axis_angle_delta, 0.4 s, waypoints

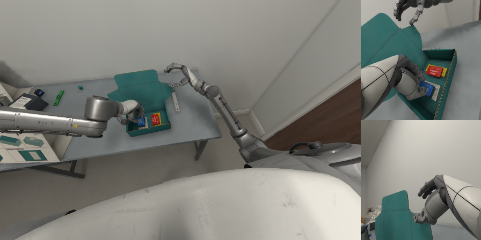R 638 -77 234, 25 93 -27, 74 0 68, 51, tips 13 17 134, 25 83 136, 6 86 136, -11 86 131. L 516 116 105, -1 -1 -100, -78 62 0, 17, tips 16 -33 134, 25 -66 136, 6 -66 136, -11 -66 132. Base. Head -13 58. Camera 122 -15 649, 52 -12 -85, -23 -97 0

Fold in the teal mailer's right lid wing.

right position: 0.5 1.1 0.4; rotation: 0.97 -0.21 -0.09 4.3; gripper: 5.2; thumb: 0.0 -0.1 0.0; index: 0.0 0.2 0.0; middle: 0.0 0.1 0.0; ring: 0.0 0.1 0.0
left position: 2.3 1.0 -0.5; rotation: 0.20 -0.21 0.96 1.2; gripper: 0.4; thumb: 0.1 -0.8 -0.1; index: 0.0 0.4 -0.1; middle: 0.0 0.1 0.0; ring: 0.0 0.1 0.0
base: 0.0 0.0 0.0
